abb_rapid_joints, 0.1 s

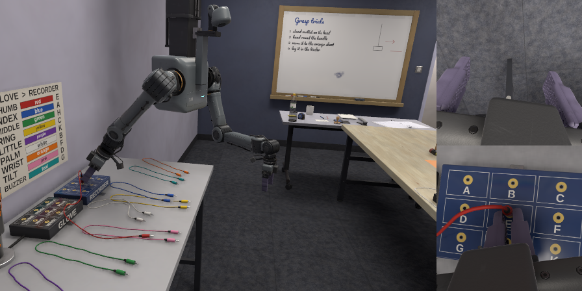R joints 106 55 124 132 8 -34 -100, -148 -555 868, -49 -31 -81, -54 84 0, 10. L joints 16 -7 -23 80 2 -97 22, 489 48 746, 0 0 -100, 0 -100 0, 94. Torso joints 415. Base. Camera 880 -1548 1436, -38 88 -29, 91 41 5
T_ROB_R: MoveAbsJ [105.9,55.1,124.2,132.5,8.1,-33.8,-99.7], vmax, fine, tool0;
T_ROB_R: g_MoveTo 10.4;
T_ROB_L: MoveAbsJ [15.5,-6.6,-23.4,80.0,2.3,-96.8,22.0], vmax, fine, tool0;
T_ROB_L: g_MoveTo 94.0;
Set_torso [415.1];
Set_base [0.0,0.0,0.0];

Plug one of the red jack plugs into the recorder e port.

T_ROB_R: MoveAbsJ [105.8,55.9,125.5,132.3,7.5,-34.7,-99.4], vmax, fine, tool0;
T_ROB_R: g_MoveTo 0.4;
T_ROB_L: MoveAbsJ [15.5,-6.5,-23.3,80.1,2.2,-96.9,21.9], vmax, fine, tool0;
Set_base [0.0,0.1,0.0];
